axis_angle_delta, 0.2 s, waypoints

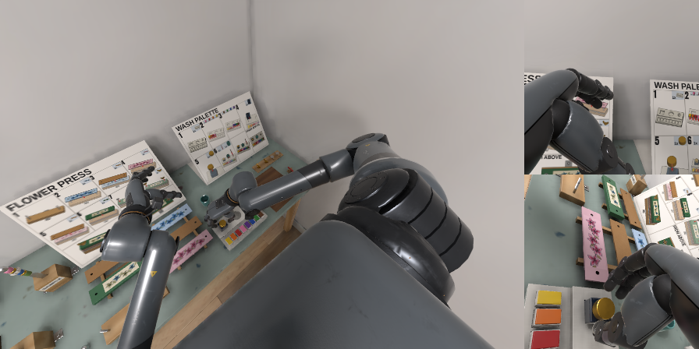R 422 -103 872, 1 0 -100, 44 90 0, 39, tips 17 20 123, 26 76 124, 6 76 124, -13 40 66. L 548 -7 1073, 42 -64 -65, -91 -29 -30, 96, tips 17 13 122, 29 -106 123, 6 -107 125, -18 -107 121. Base. Camera 108 -46 1534, 48 -38 -79, -62 -78 0

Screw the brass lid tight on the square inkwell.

right position: 0.0 0.0 -0.8; rotation: 0.90 0.22 0.37 0.1; gripper: 4.1; thumb: 0.0 -0.2 0.0; index: 0.0 0.1 0.0; middle: 0.0 0.0 0.1; ring: 0.0 0.0 0.0
left position: 0.0 0.0 0.0
base: 0.0 0.0 0.0
